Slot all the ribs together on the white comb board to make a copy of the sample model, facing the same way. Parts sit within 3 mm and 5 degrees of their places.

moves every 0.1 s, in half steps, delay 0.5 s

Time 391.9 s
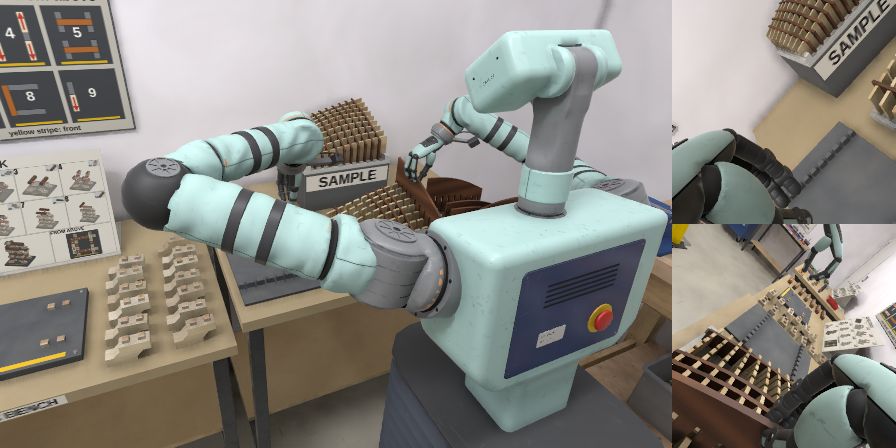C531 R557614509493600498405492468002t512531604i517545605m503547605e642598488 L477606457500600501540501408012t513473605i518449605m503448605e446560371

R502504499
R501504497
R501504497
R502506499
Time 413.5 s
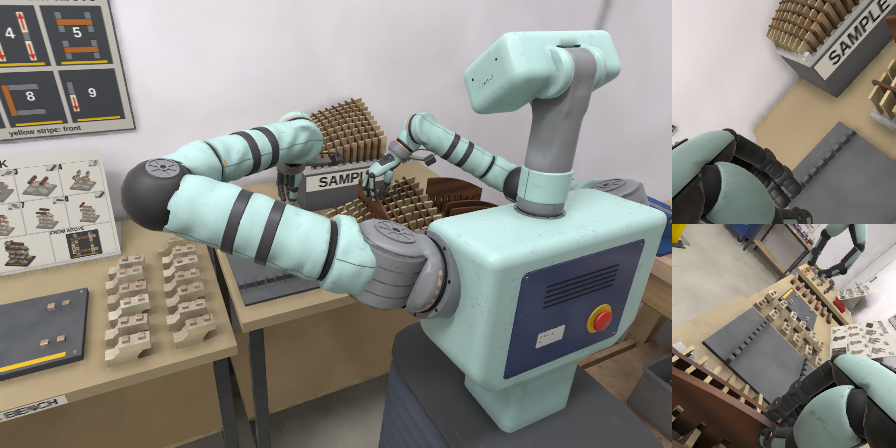C531 R529623497494600498406493467002t513531605i519544606m503546605e618607487 L477606457500600501540501408012t513473605i518449605m503448605e446560371

R503498498
R503500498
R503500498
R503502498
R503502498
R503502498
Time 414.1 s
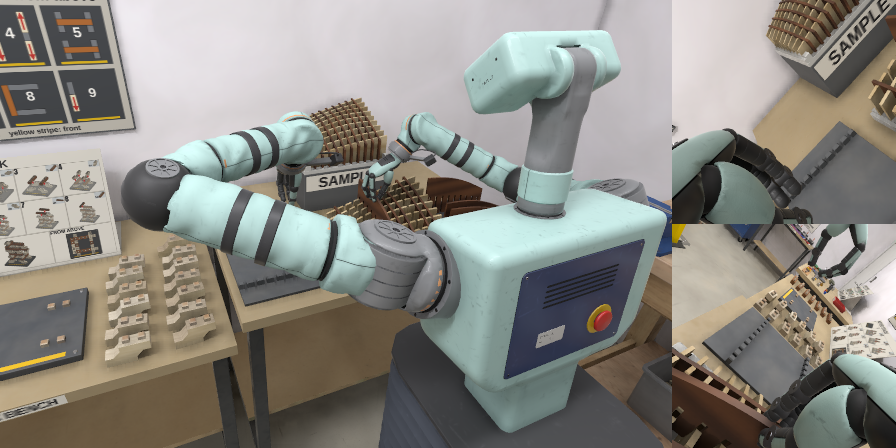C531 R529623497494600498406493467002t513531605i519544606m503546605e618607487 L477606457500600501540501408012t513473605i518449605m503448605e446560371

R502504499
R502506499
R502506499e494514494
R502506499
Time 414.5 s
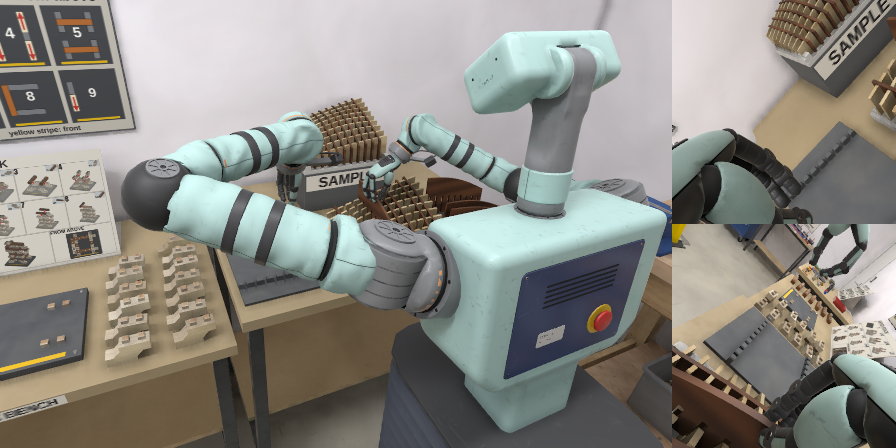C531 R529624497494600498406493467002t513531605i519544606m503546605e618607487 L477606457500600501540501408012t513473605i518449605m503448605e446560371

R501504497
R502504496
R503506498
R502506499
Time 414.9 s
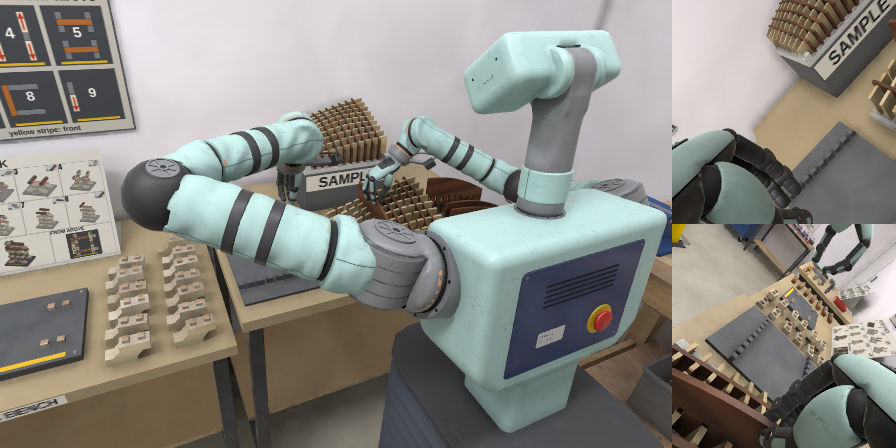C531 R529626497494600498406493467002t513531605i519544606m503546605e618608487 L477606457500600501540501408012t513473605i518449605m503448605e446560371

R502504499
R503504498
R503504498
R503504498
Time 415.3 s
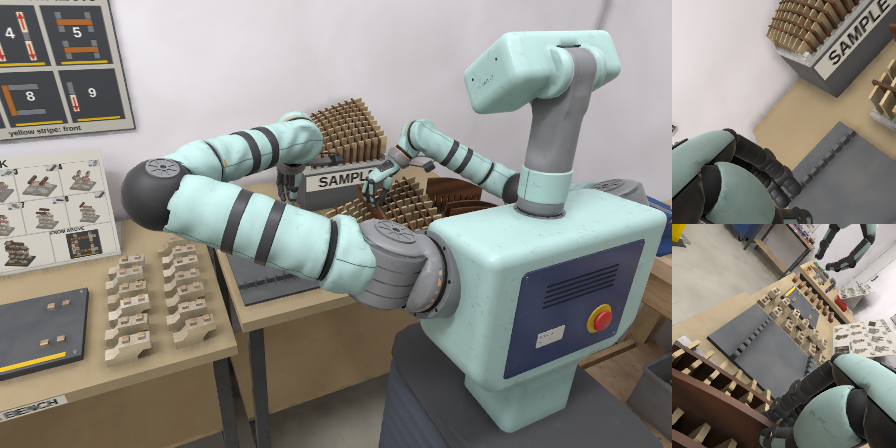C531 R529628497494600498406493467002t513531605i519544606m503546605e618610486 L477606457500600501540501408012t513473605i518449605m503448605e446560371

R503504498
R502504499
R502504499
R503506498
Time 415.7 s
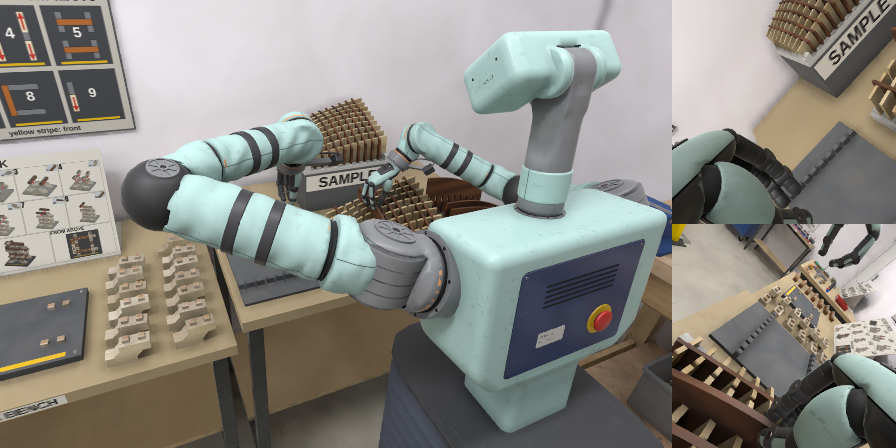C531 R529630497494600498406493467002t513531605i519544606m503546605e618611486 L477606457500600501540501408012t513473605i518449605m503448605e446560371

R503506498
R503504498
hold
hold
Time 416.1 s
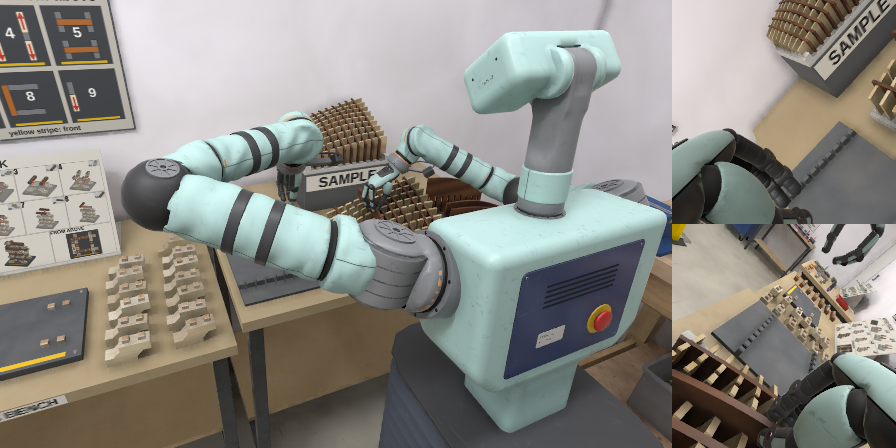C531 R529631497494600498406493467002t513531605i519544606m503546605e618612485 L477606457500600501540501408012t513473605i518449605m503448605e446560371

hold
R501500502
R501500502497500499500
R500498500496500498500
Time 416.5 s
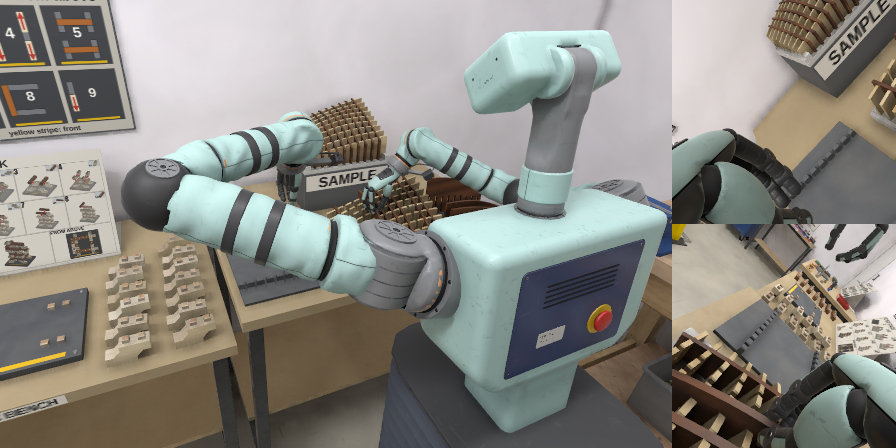C531 R530633497494600498406493467002t513531605i519544606m503546605e618613485 L477606457500600501540501408012t513473605i518449605m503448605e446560371

R500496500
hold
hold
Rt501509497i498493497
Rt500503499i499498499m500499500
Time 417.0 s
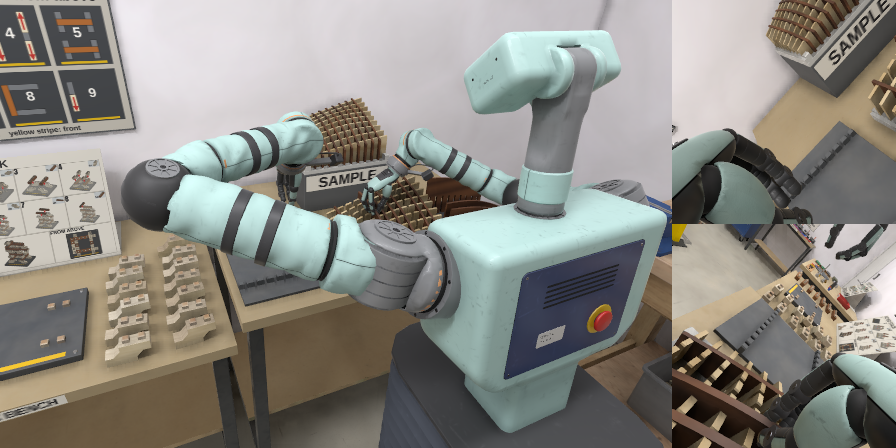C531 R529633497494600497406494467002t513531605i519544606m503546605e618613485 L477606457500600501540501408012t513473605i518449605m503448605e446560371

Rt500499500i500501500m500501500
Rt500499500i501501500m500502500
Rt500498500i501502500m500502500
R502496499t500498500i500502500m500503500
Rt500496500i500506500m500504500
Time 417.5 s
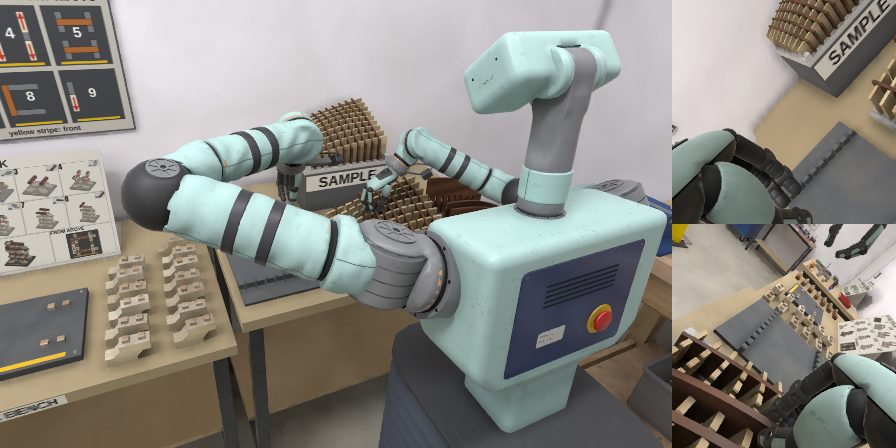C531 R529633497495600496406494467002t513531605i518545606m503546605e617613485 L477606457500600501540501408012t513473605i518449605m503448605e446560371

Rt500498500
hold
Ri499502500
hold
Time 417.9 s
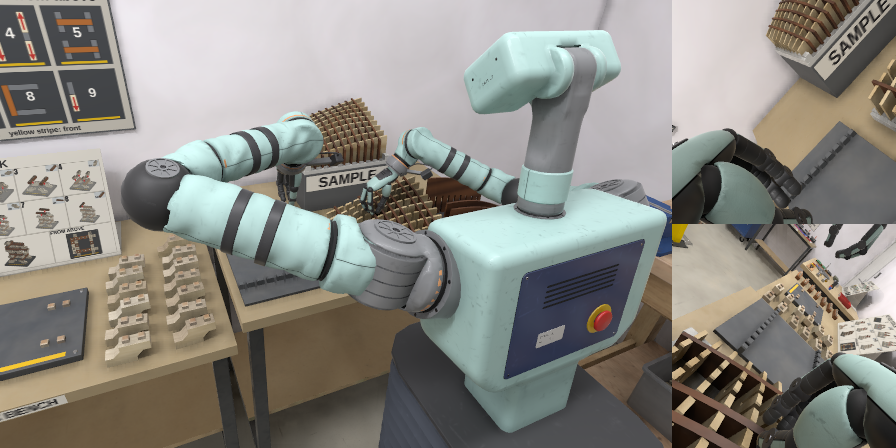C531 R529633497495600496406494467006t513529605i519546606m503548606e617613485 L477606457500600501540501408012t513473605i518449605m503448605e446560371

hold
hold
R502496499
R503494498
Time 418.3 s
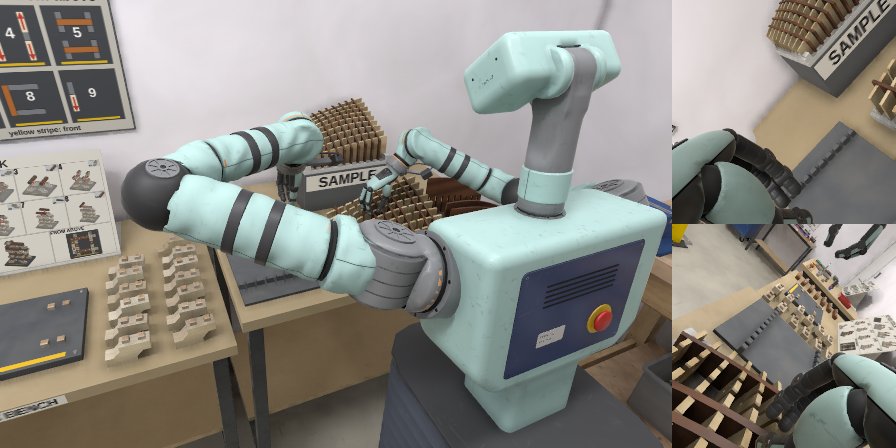C531 R529633497495600496406494467013t513526605i518552606m503552606e617613485 L477606457500600501540501408012t513473605i518449605m503448605e446560371

R503494498
R502494499
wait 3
R503490498
R503482498
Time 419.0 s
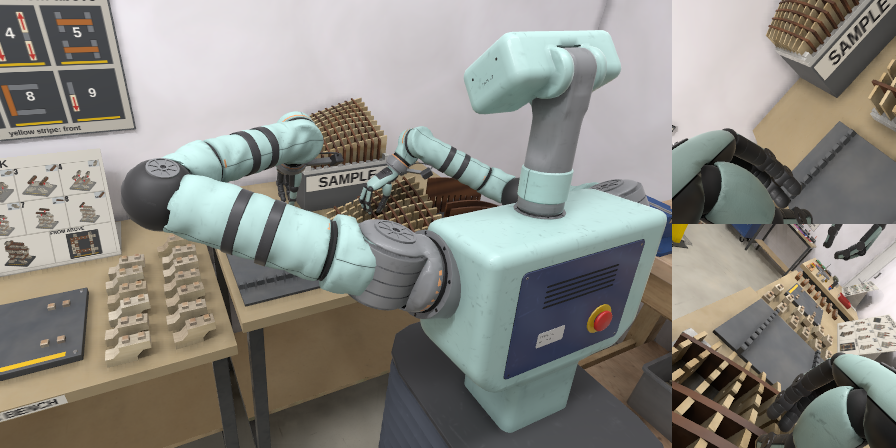C531 R529633497495600496406494467013t513526605i518552606m503552606e617613485 L477606457500600501540501408012t513473605i518449605m503448605e446560371

R504472500
R507464500500502500500
R520458498499506498500
R536456495499510498500
R558458497500516500500
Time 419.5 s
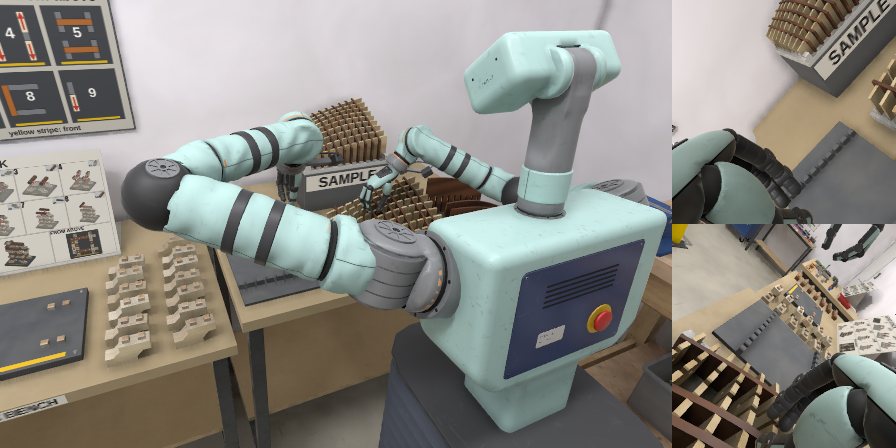C531 R529632497495600496406494467013t513526605i518552606m503552606e617612485 L477606457500600501540501408012t513473605i518449605m503448605e446560371

R574462497500522500500
R588462496501524497500
R594460495500526496500
R595462494498528497500
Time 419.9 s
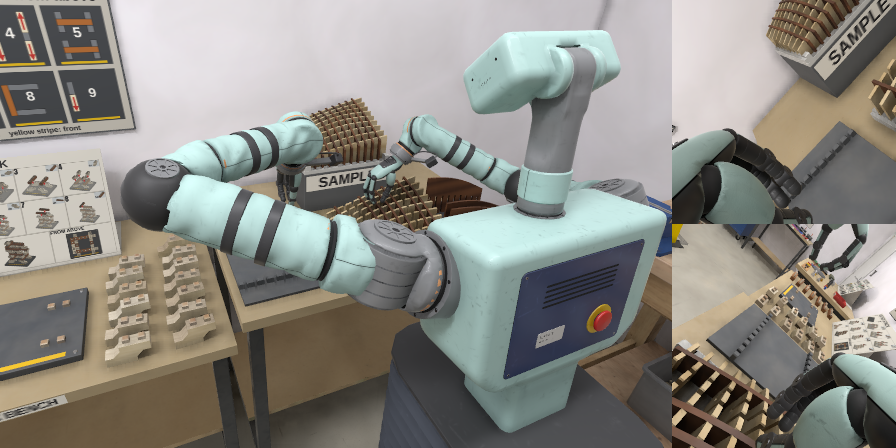C531 R532624497496600496405495470013t513526605i518552606m503552606e619608487 L477606457500600501540501408012t513473605i518449605m503448605e446560371

R595462494499528498500e590472481
R594462495501528497500
R595462494500528496500
R598462494498528497500
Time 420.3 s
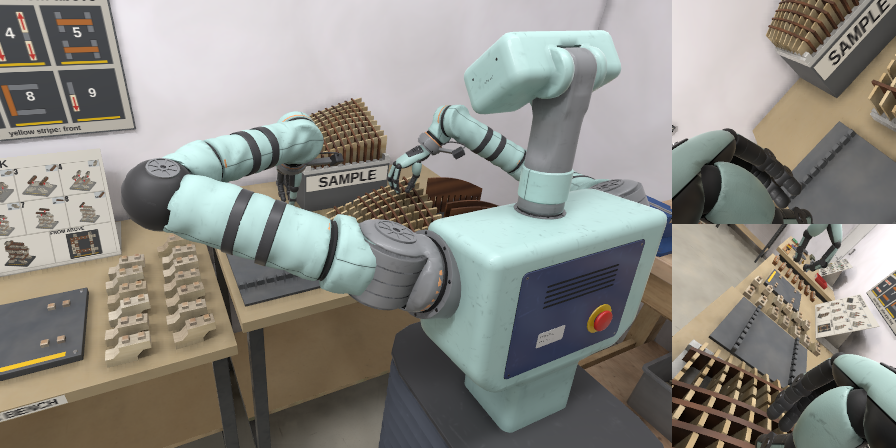C531 R549616497496600498401496486013t513526605i518552606m503552606e635604488 L477606457500600501540501408012t513473605i518449605m503448605e446560371

R599462496498528497500
R592464496500526496500e578454444
R585466495501524497500
R571470496501520497500
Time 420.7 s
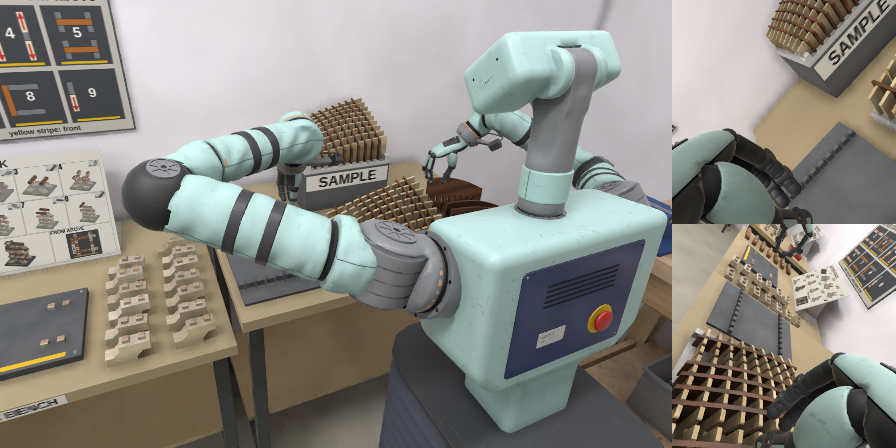C531 R570608496497600500400497508013t513526605i518552606m503552606e656596484 L477606457500600501540501408012t513473605i518449605m503448605e446560371

R561474497498518497500
R550478499499516498500
R538480499501512497500e521474465
R529486497501508497500
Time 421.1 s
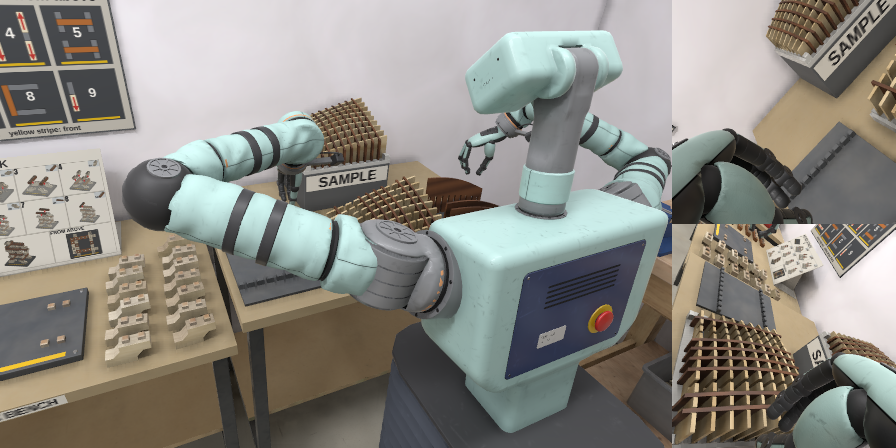C531 R590600495498600500404498529013t513526605i518552606m503552606e676585472 L477606457500600501540501408012t513473605i518449605m503448605e446560371

R520490498499506498500
hold
R504496495
R502498496
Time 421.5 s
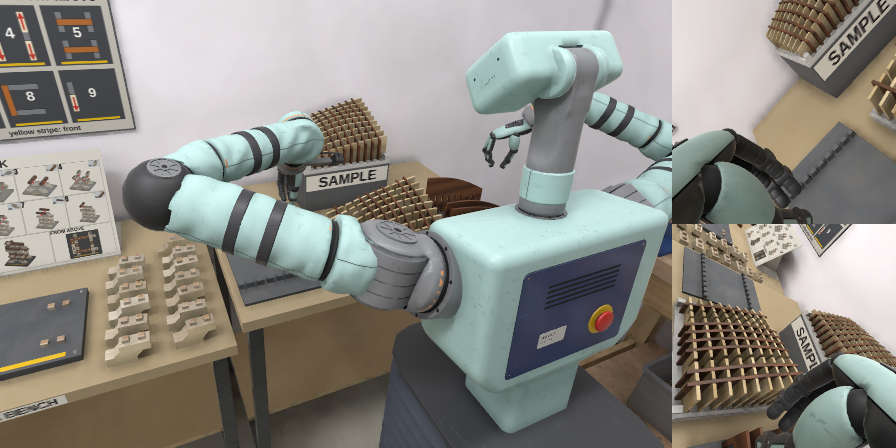C531 R603595495499600500409499541013t513526605i518552606m503552606e687575459 L477606457500600501540501408012t513473605i518449605m503448605e446560372

hold
hold
hold
B500497500
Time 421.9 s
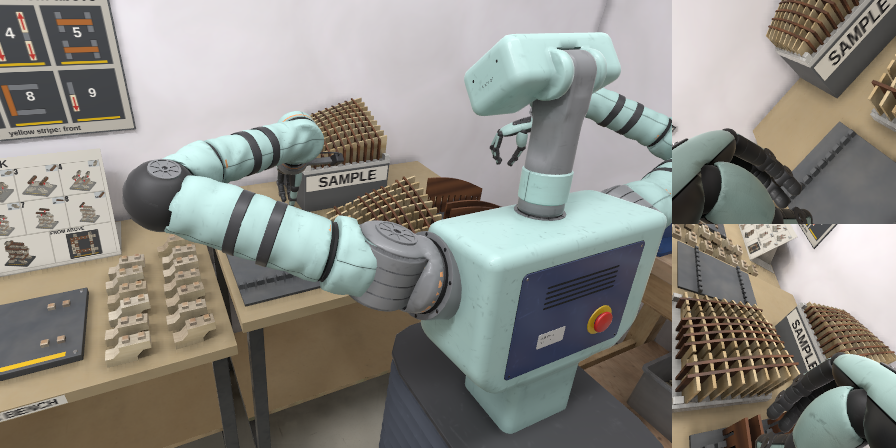C531 R606594495500600500410500544013t513526605i518552606m503552606e689574456 L477606457500600501540501408012t513473605i518449605m503448605e446561372

B500488500
B501476500
B502464500
B502454500
B502446500
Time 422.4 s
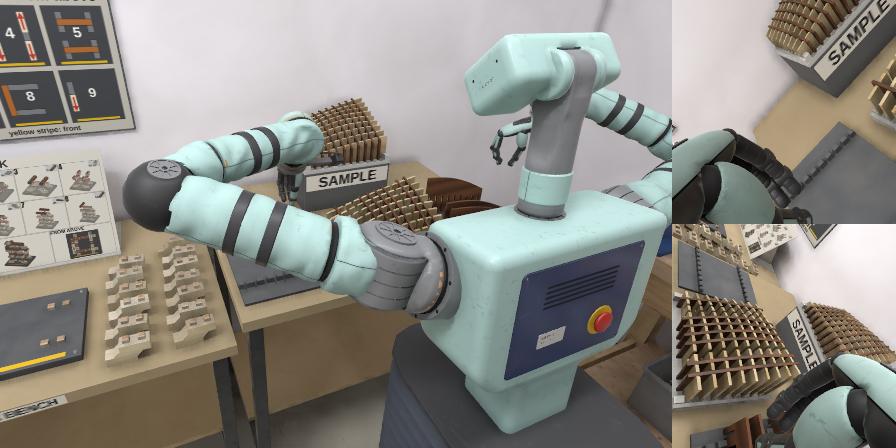C531 R606594495501600500410500544013t513526605i518552606m503552606e689574456 L477606457500600501540501408012t513473605i518449605m503448605e446561372

B502440500
B502438500
B503439499
B503442499
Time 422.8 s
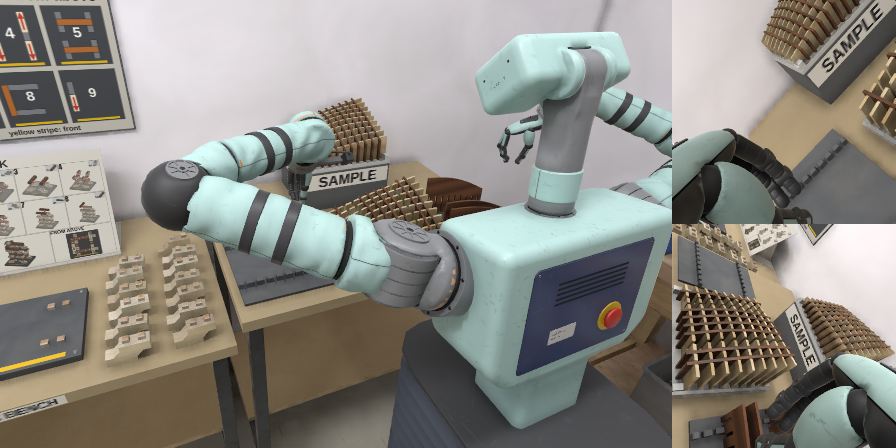C531 R614593498501600500410501544013t513526605i518552606m503552606e698574460 L485606460501600501540501408012t513473605i518449605m503448605e455561377

B502448500
B501456500
B501467500
B501479500
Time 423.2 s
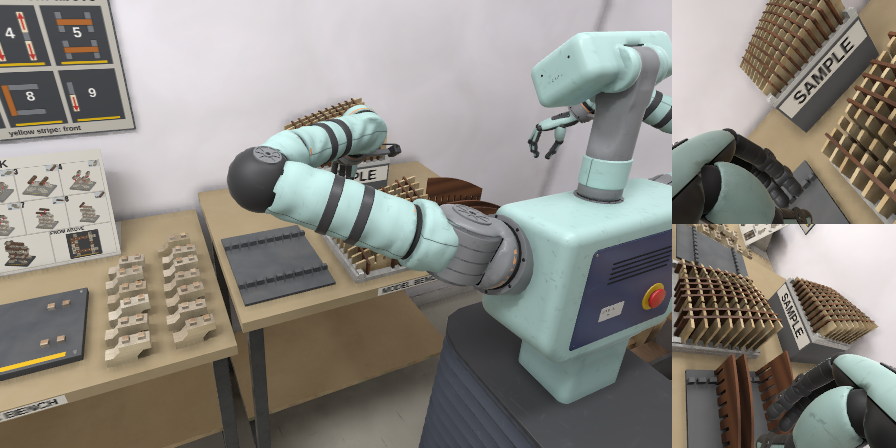C531 R638594510500600500410500544013t513526605i518552606m503552606e721574471 L510606472500600501540501408012t513473605i518449605m503448605e478561387

hold
hold
hold
hold
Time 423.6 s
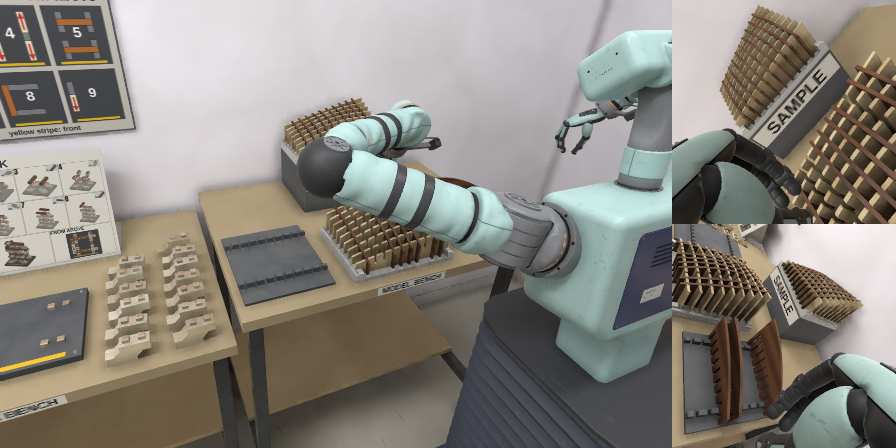C531 R660594521500600500410500544013t513526605i518552606m503552606e742574481 L531605483500600501540501408012t513473605i518449605m503448605e499561397

hold
hold
hold
hold
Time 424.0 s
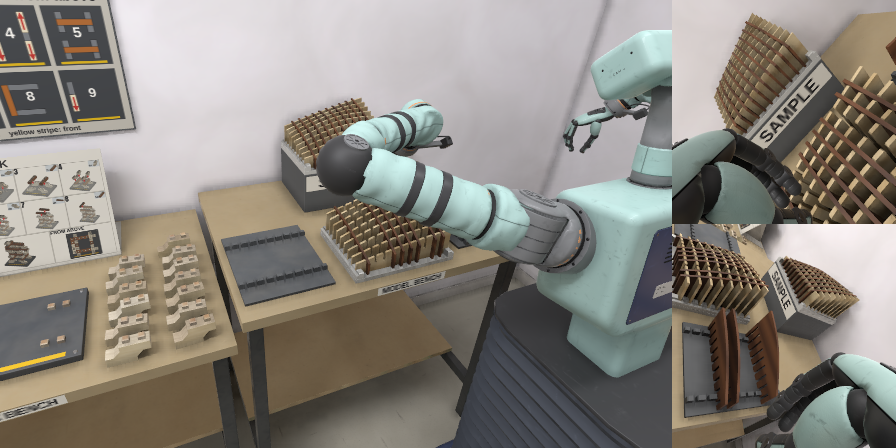C531 R664594522500600500410500544013t513526605i518552606m503552606e747573484 L535606485500600501540501408012t513473605i518449605m503448605e504561399

hold
hold
L504496502
L512494509
